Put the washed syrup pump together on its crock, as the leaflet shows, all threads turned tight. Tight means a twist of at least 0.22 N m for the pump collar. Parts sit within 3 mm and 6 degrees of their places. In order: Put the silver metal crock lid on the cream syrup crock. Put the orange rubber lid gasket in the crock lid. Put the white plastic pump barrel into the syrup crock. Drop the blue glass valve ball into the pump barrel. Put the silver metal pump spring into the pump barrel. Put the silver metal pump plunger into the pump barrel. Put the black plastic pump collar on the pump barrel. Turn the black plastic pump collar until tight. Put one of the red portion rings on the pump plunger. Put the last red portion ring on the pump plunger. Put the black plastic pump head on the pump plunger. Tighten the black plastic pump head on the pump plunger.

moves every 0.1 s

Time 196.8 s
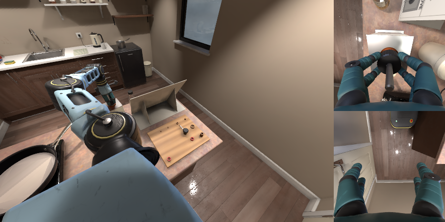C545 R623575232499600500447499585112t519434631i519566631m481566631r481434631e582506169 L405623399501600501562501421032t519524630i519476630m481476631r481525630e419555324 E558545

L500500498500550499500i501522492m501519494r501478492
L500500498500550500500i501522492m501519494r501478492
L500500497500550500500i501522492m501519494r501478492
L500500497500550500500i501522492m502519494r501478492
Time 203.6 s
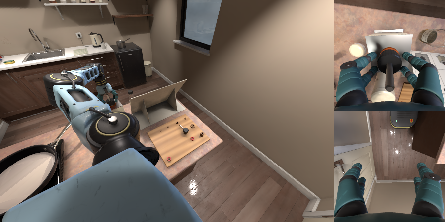C545 R624574232499600500447499585112t519434631i519566631m481566631r481434631e582506169 L402623399499600501572500569052t519534631i519466630m481466631r481534631e419551324 E558545

L500500499500439500500t500495500i500507500m500507500r500493500
L499500499500452500500t500497500i500503500m500503500r500497500
L500499499500469500500t500494499i500509499m500509499r500491499
Lt499500500i500499500m500499500r500501500
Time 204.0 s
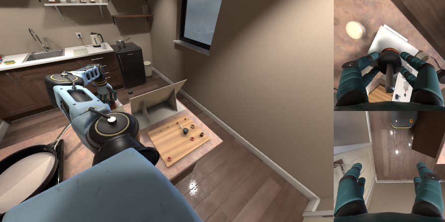C545 R623575232499600500447499585112t519434631i519566631m481566631r481434631e582505169 L402623399499600500529500596042t519530631i519472630m481471631r481529630e419551324 E558545

Lt500501500m500499500
Lt500496501i500503501m500504501r500496501
Li500504501m500505501r500496501
Lm500505500
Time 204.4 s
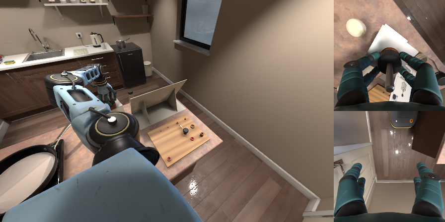C545 R623575232499600500447499585112t519434631i519566631m481566631r481434631e582505169 L402623399499600500526500596039t519528631i519472631m481473631r481527631e419551324 E558545

Lt500499500i500505500m500506500r500495500
Lt500496499i500505499m500506499r500495499
Lt500490497i500514496m500514496r500486496
Lt500485496i500520494m500521493r500479493
Lt500489497i500516495m500517495r500483495
Lm500516495
Li500516495
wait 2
L499499498500504500500
L499500498500513500500
